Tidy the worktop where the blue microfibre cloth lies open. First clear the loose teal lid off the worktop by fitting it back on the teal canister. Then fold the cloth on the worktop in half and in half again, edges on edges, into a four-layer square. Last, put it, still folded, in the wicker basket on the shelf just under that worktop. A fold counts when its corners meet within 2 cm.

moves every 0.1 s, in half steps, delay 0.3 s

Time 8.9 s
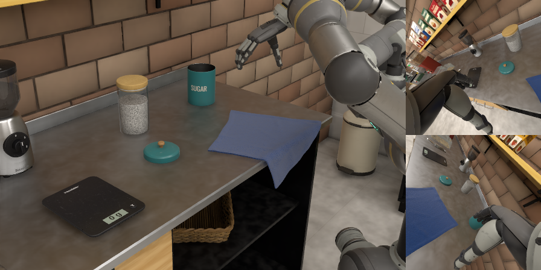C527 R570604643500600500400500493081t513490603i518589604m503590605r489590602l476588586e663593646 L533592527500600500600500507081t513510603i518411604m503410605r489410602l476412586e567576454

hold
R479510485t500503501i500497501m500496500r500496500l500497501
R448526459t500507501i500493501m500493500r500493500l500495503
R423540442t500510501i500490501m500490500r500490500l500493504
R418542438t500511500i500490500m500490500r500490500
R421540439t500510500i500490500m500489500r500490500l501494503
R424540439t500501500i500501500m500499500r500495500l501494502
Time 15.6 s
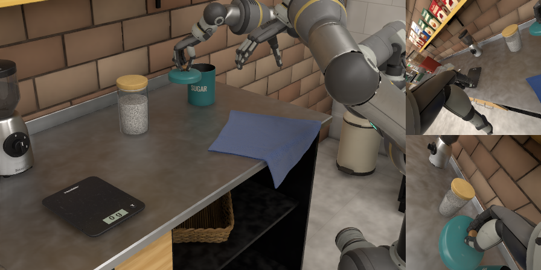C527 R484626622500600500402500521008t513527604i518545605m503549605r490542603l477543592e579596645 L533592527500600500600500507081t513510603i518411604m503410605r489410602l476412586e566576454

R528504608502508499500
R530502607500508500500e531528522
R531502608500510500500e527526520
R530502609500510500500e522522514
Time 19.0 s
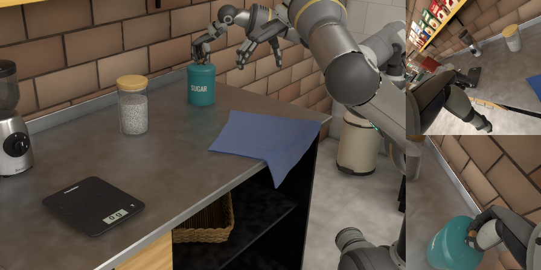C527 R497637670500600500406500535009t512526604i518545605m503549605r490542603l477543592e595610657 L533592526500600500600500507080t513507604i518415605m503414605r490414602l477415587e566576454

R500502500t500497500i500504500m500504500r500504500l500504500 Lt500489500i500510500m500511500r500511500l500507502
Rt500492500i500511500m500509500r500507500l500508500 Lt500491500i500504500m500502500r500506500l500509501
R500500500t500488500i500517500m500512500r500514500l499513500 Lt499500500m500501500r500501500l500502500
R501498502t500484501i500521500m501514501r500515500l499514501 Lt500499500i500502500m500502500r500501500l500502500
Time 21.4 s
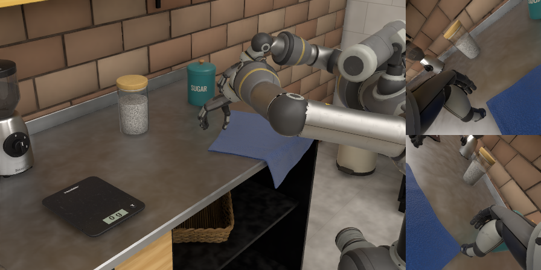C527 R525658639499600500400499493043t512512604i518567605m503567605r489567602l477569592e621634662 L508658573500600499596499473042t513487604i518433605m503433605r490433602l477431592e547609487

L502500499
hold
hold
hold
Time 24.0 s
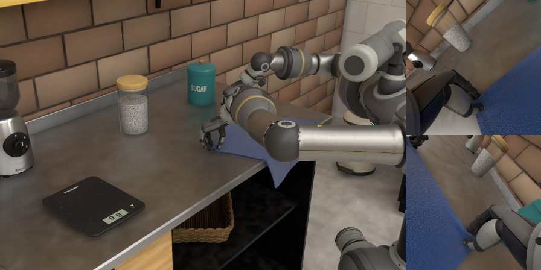C527 R526673640500600500400500493013t513523605i518546606m503550606r489544603l477549592e624638662 L507673573500600501596500473010t512477605i518456606m504454606r490453602l477452592e546626488

R500506503m500495500r500499500 L497508500498500501500t502476492i499509496m500504497
R501506504m500495500 Lt504465484i498516492m501507495
R497504502m500495500 L493504497t505463481i497518491m501509495
R479492495 L479492491
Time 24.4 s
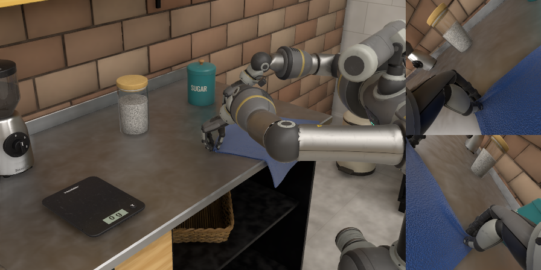C527 R526673640500600500400500493005t514525604i519541605m503543605r489539602l476541592e624638662 L507673573500600501596500473003t512475605i518459605m503459606r489460603l476458592e546626488

R458478486t499509498i499498499m501498498 L460478479i497519490
R442472475t501523492i498492496m501495496 L451472469t505464480i498520489m499510494
R438474468500498503500t503533485i497485493m501492495 L447474464501498502500
R430482464501496504500t504534482i498482491m501490494 L443484462501496504500e499490481
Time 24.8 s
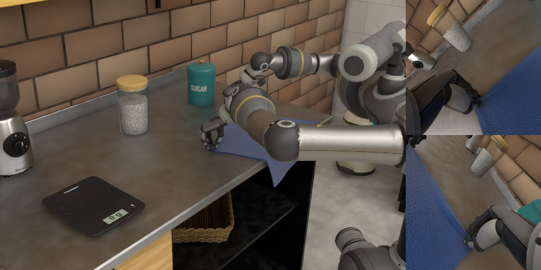C527 R524673640500600500400500493003t514524605i519540605m503539606r489538602l476540592e623637662 L506673573500600500596500473000t513471605i518459605m505459605r490462603l477460592e545626488

R423492462502494506500t504534482 L438492458502494506500e499492481
R422496460502492506500t504535482i498481490m501489494 L436496455502492506500
R422494460502494506500i498481490 L436494455502492506500
R423494462502494506500i498480490e425452468 L438496456500494507500
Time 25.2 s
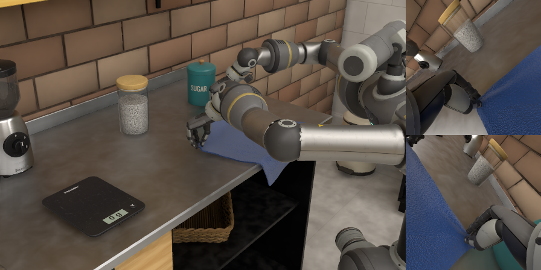C527 R511667634498600500400498491000t514527604i518541605m504539605r489538602l476540592e609624662 L495668566499600500597501474000t513471605i518459605m506459605r490462603l477460592e545624484

R422494460500492507500t504535481e424464463 L436496455502494506500
R424492459500492507500i497480489e426470459 L437492457501492504500
R424482463502494506500t504536481e432474458 L440482462501492504500
R436466472501496504500i497480489 L447464471501496504500
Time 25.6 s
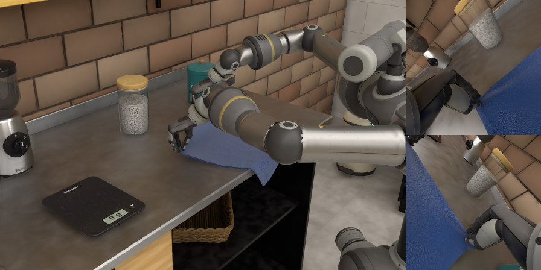C527 R494666625494600501401494486000t514528604i518541605m503539606r489538602l476540592e592611656 L481666556494600501598506479000t513471605i518459605m506459605r490462603l477460592e545623481

R448448483 L455448478501498504500
R463434493501498502500 L466434490
R474426499 L474428499e504456529
R481424504 L480424502e506452535
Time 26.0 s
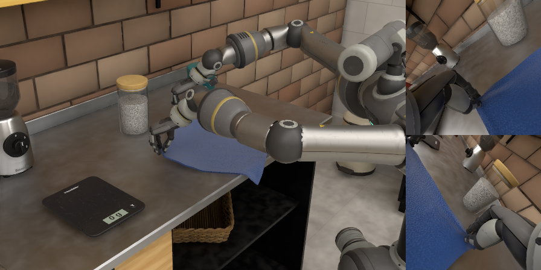C527 R478662618490600501402491482000t514528604i518541605m503539606r489538602l476540592e578605648 L468662548491600502598509484000t513471605i518459605m506458605r490462603l477460592e545622482

R482430506 L482428503e506460535
R487456502 L488458501
R496486501500500500500
L497500500
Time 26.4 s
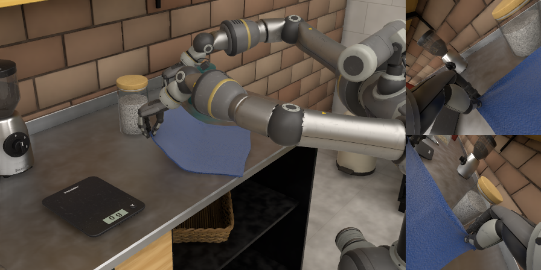C527 R472647617490599502402490481000t514528604i518541605m503539606r489538602l476540592e574600643 L462647547490599502598510484000t513471605i518459605m506458605r490462603l477460592e546614488

hold
hold
hold
hold
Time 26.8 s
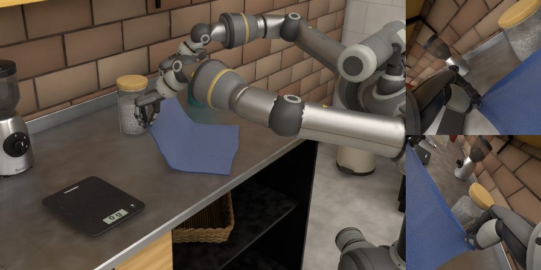C527 R470641617490599502402490481000t514528604i518541605m503539606r489538602l476540592e573598642 L460642548490599502598510484000t513471605i518459605m506458605r490462603l477460592e547611491

hold
hold
R531504495500500503500 L531504495500500503500
R562508490501500504500 L562508490501500504500
